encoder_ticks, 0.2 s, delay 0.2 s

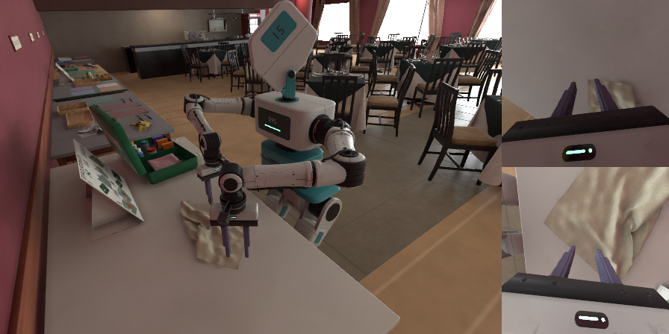R joints 101 17 -105 99 98 -77 -9, 420 -27 855, 0 0 -100, 100 -3 0, 50. L joints 98 47 -97 82 -84 90 -94, 531 304 895, 0 0 -100, 78 -63 -1, 44. Torso joints 302. Base. Camera 820 818 1500, -49 -73 -48, -82 58 -3
3193,2238,857,3172,3168,1170,1950,50,3163,2588,941,2981,1087,3068,973,44,302,0,0,2048

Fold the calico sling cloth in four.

3210,2204,843,3224,3176,1192,2211,47,3139,2561,937,2980,1077,3043,993,44,301,0,0,2048
